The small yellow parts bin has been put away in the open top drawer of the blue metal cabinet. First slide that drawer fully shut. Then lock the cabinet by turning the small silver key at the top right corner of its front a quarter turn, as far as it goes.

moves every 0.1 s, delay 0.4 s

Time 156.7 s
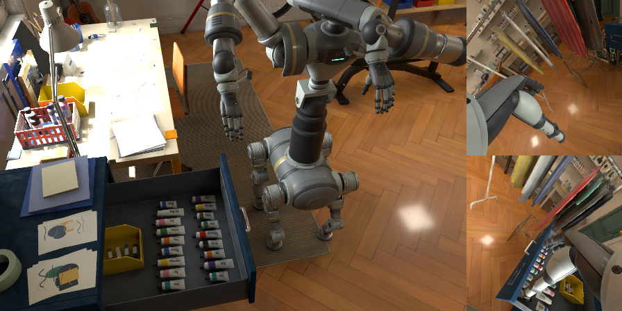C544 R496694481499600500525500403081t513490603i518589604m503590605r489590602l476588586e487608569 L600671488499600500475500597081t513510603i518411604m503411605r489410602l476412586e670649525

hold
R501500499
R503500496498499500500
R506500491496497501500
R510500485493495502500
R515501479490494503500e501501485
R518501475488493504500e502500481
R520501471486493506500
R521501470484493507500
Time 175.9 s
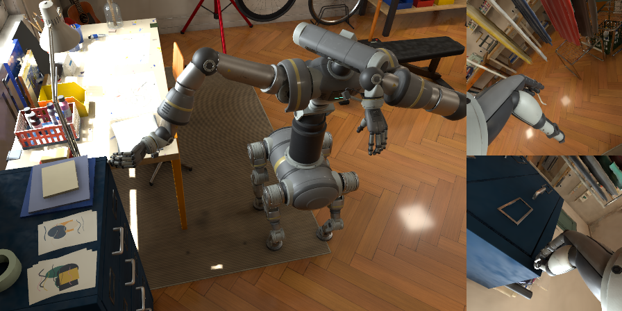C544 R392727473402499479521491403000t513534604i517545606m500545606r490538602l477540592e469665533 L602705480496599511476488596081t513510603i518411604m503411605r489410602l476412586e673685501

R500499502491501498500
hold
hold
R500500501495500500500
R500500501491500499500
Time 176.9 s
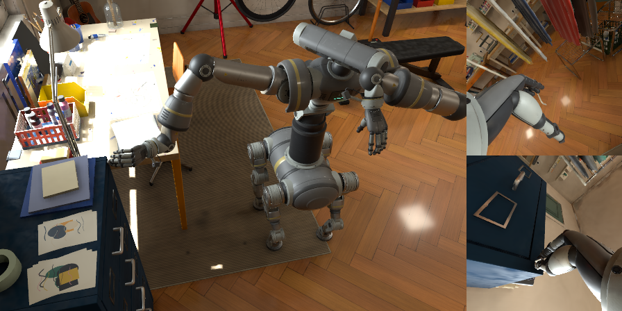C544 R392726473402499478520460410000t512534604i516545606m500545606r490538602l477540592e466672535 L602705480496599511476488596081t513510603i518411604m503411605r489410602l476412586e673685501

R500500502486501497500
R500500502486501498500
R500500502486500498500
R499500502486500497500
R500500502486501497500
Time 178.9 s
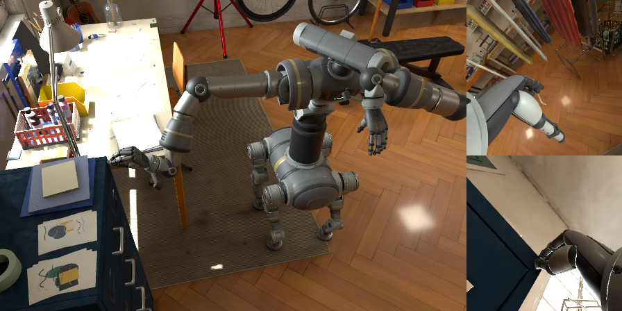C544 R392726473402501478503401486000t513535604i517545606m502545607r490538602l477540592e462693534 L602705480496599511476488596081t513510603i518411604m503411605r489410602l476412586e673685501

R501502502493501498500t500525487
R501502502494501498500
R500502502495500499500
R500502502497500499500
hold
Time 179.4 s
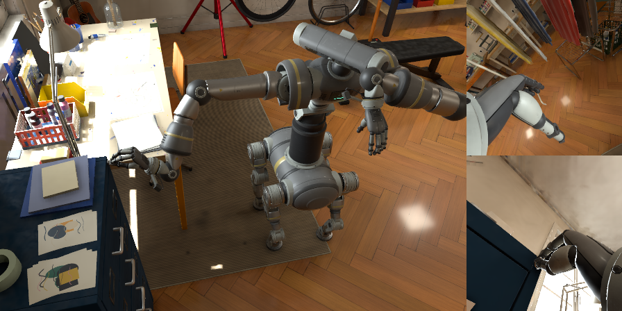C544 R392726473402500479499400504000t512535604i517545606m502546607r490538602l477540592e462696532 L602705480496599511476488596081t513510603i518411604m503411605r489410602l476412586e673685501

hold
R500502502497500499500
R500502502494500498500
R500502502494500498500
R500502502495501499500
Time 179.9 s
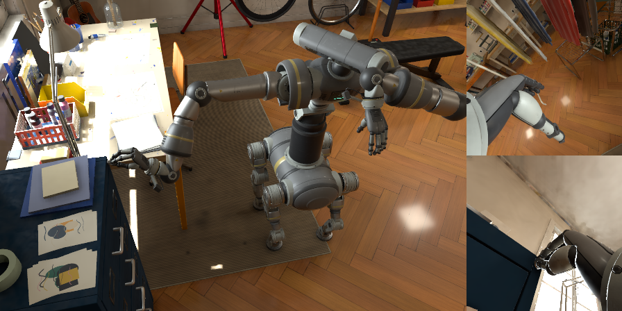C544 R392725473402500478498400508000t512534604i517545606m502546607r490538602l477540592e462696532 L602705480496599511476488596081t513510603i518411604m503411605r489410602l476412586e673685501

R499502502497501499500
hold
hold
Rt500513495i500491497m502491496
Rt500501500i500500501m500499500
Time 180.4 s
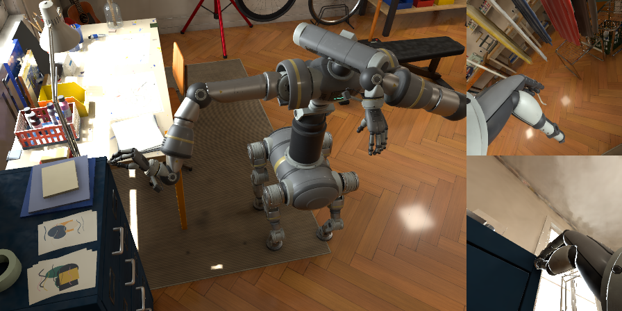C544 R392725473402500479496401515000t511534604i517544606m502547607r490538602l477540592e462698531 L602705480496599511476488596081t513510603i518411604m503411605r489410602l476412586e673685501

Rt500499500m500501500r500501500l500501500
Ri499501500
Rt500499499m500500499r500502500l500502500
Ri500501499m500500499r500502500l500502500
Rt500495500i500505499m500504499r500506500l500505500
Rt501492501i500509499m500508499r500514501l500509500
Rt501489501i501512498m500511498r500516500l500516500
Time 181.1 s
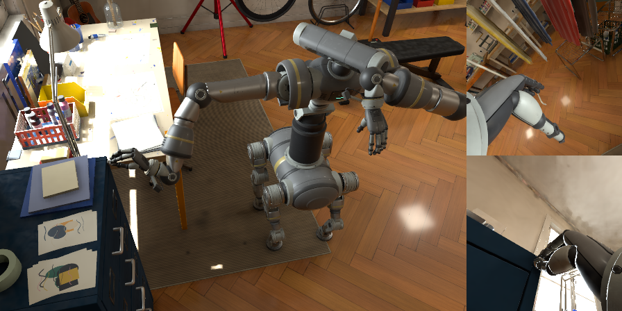C544 R392726473402501479496401516003t511533604i517547607m502550608r490539602l477541592e462698532 L602705480496599511476488596081t513510603i518411604m503411605r489410602l476412586e673685501

Rt501488500i501511499m501509498r500517500l500517500
Rt500489500i501509500m501507499r500509499l500512500
Rt500493500i500505501r500508500l500509500
hold
hold
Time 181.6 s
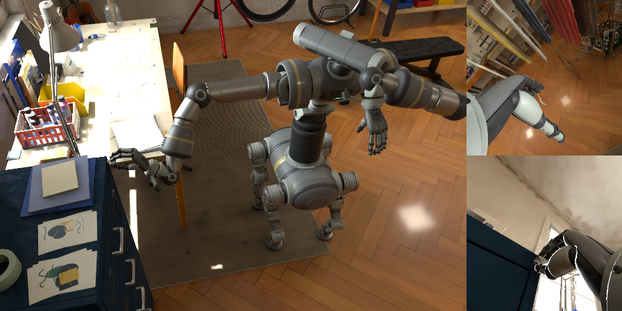C544 R392726473402501479496401516021t512524605i517557605m502558606r490553603l477553592e462698532 L602705480496599511476488596081t513510603i518411604m503411605r489410602l476412586e673685501

hold
hold
R503500500t501499500i500501500m500501500r500502500l500502500
R505499501t501495500i500504500m500505500r500505500l500505500
R508499502t500492500i500508500m500508500r500508500l500507500
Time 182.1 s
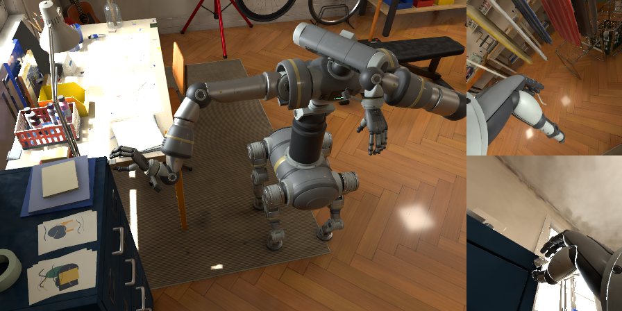C544 R392726473402501479496401516036t512515604i517564605m503563605r490563602l477565592e462698532 L602705480496599511476488596081t513510603i518411604m503411605r489410602l476412586e673685501

R512500502t500489500i500510500m500510500r500511500l500510499
R515500503t500489500i500511500m500511500r500511500l500510498
R516499503t500488500i500511500m500511500r500512500l500509497
R516500503t500488500i500512500m500512500r500511500l500509496
R514501503t500489499i500511499m500511500r500511500l500507496
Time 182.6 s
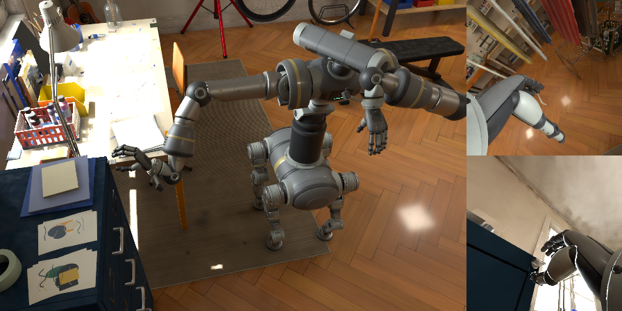C544 R397726474402501479496401516053t512507605i517572605m503572605r489573603l476575592e462696532 L602705480496599511476488596081t513510603i518411604m503411605r489410602l476412586e673685501

R510501502t500492499i500507499m500509500l500507496
R506500501i500503499r500505499
R503500500
hold
hold
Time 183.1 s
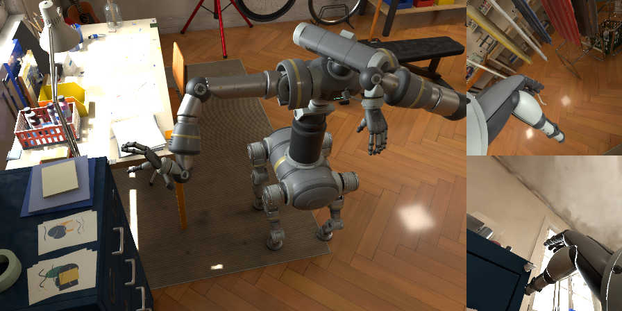C544 R404726476402501479496401516081t512491604i517588605m503588605r489588603l477584588e462693534 L602705480496599511476488596081t513510603i518411604m503411605r489410602l476412586e673685501

R500500500
hold
R502500501501500500500
R504500502504500501500
R507499502507500501500
R509498502509500502500
R511498503511500503500
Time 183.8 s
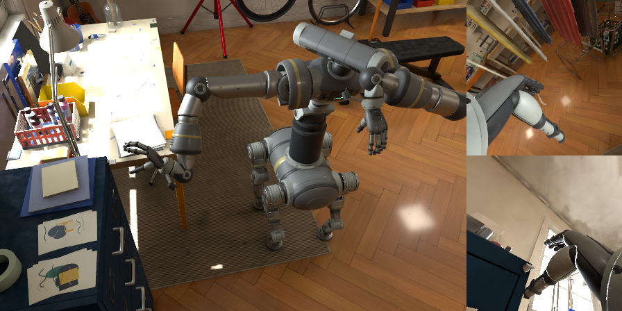C544 R405726476402501479496401516081t512489603i517588605m503590605r489590602l477586587e462693534 L602705480496599511476488596081t513510603i518411604m503411605r489410602l476412586e673685501

R513498503513500503500
R515498503515500503500
R515497503516500503500
R515497503516500503500
R515498503516500503500
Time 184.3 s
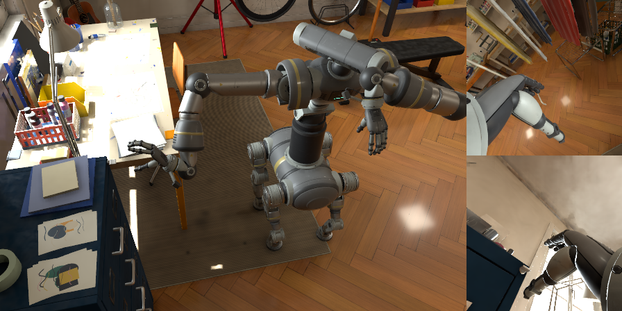C544 R410725478402501479500400499081t512489603i517588605m503590605r489590602l477586587e462688536 L602705480496599511476488596081t513510603i518411604m503411605r489410602l476412586e673685501

R515498503516500503500
R514498503514500503500
R512499503512500503500
R510500502510500502500
R507500501507500501500
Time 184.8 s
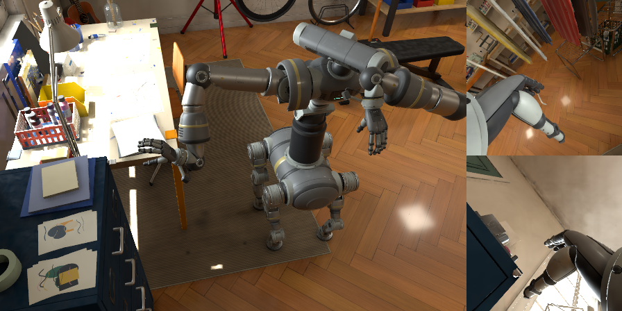C544 R418724479402501479506405469081t512489603i517588605m503590605r489590602l477586587e463679538 L602705480496599511476488596081t513510603i518411604m503411605r489410602l476412586e673685501

R504500501505500501500
R502500500
hold
R500500500
hold
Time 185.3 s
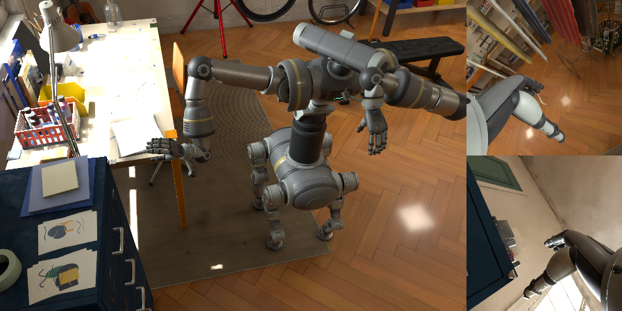C544 R424723481402500479510413451081t512489603i517588605m503590605r489590602l477586587e465674538 L602705480496599511476488596081t513510603i518411604m503411605r489410602l476412586e673685501

hold
hold
hold
hold
hold
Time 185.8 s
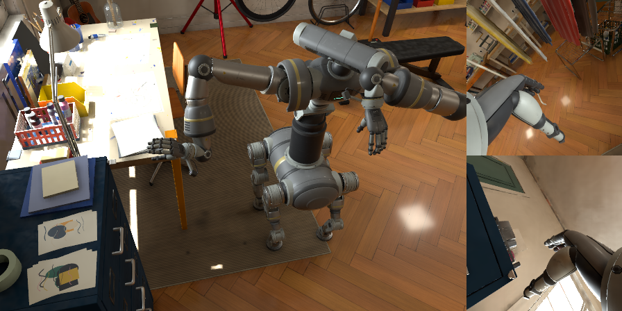C544 R424723481402500479511414450081t512489603i517588605m503590605r489590602l477586587e465674538 L602705480496599511476488596081t513510603i518411604m503411605r489410602l476412586e673685501

hold
hold
hold
hold
hold
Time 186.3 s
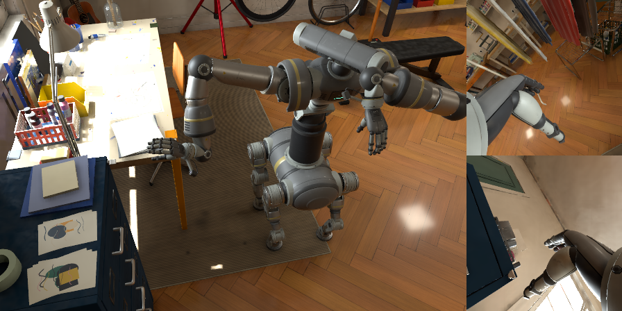C544 R424723481402500479510414450081t512489603i517588605m503590605r489590602l477586587e465674538 L602705480496599511476488596081t513510603i518411604m503411605r489410602l476412586e673685501

done
